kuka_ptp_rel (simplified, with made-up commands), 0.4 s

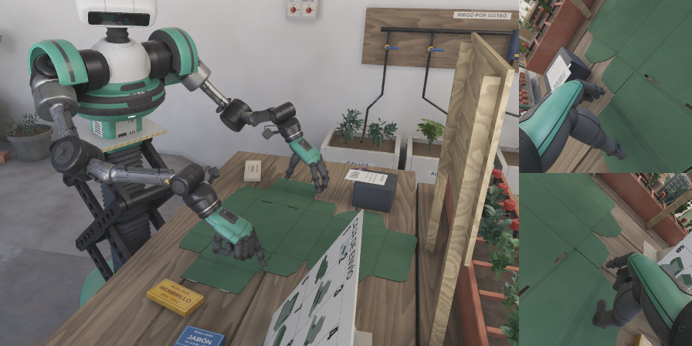R joints 59 19 -36 57 44 -60 -9, 694 -165 811, 0 1 -100, 91 41 0, 42, tips 16 17 106, 21 105 124, 6 44 74, -10 41 66, -22 39 59. L joints 36 31 -22 96 22 -83 24, 577 255 819, -10 6 -99, -99 -7 10, 96, tips 15 12 123, 21 -106 124, 4 -106 125, -13 -107 122, -28 -104 102. Torso joints 231. Base. Camera 1289 -780 1406, -60 69 -41, 76 65 0

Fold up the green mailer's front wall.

R: PTP_REL {A1 0.06, A2 -0.53, A3 0.00, A4 -1.48, A5 0.04, A6 0.94, A7 -0.73}
R: GRIP(41.5)
L: PTP_REL {A1 -0.34, A2 -0.25, A3 -0.20, A4 -1.05, A5 -0.31, A6 1.12, A7 -0.03}
L: GRIP(95.6)
